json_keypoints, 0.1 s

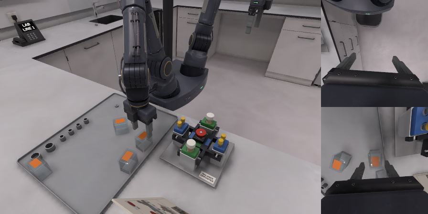R 224 -494 988, 0 0 -100, 100 -1 0, 59. L 356 125 1226, 0 0 -100, 0 100 0, 110. Base. Camera 584 -817 1471, -50 60 -62, 78 63 -2
{"right": {"points": [224.8, -493.8, 1107.9, 184.5, -493.6, 988.1, 263.9, -494.1, 987.8]}, "left": {"points": [355.8, 124.6, 1345.6, 355.5, 189.7, 1225.7, 355.5, 59.7, 1225.6]}, "base": [0.0, 0.0, 0.000]}

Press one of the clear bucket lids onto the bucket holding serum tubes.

{"right": {"points": [226.6, -492.8, 1097.8, 186.4, -492.6, 978.0, 265.8, -493.1, 977.6]}, "left": {"points": [355.6, 124.8, 1345.6, 355.5, 190.0, 1225.7, 355.5, 60.0, 1225.5]}, "base": [-0.1, -0.1, 0.000]}
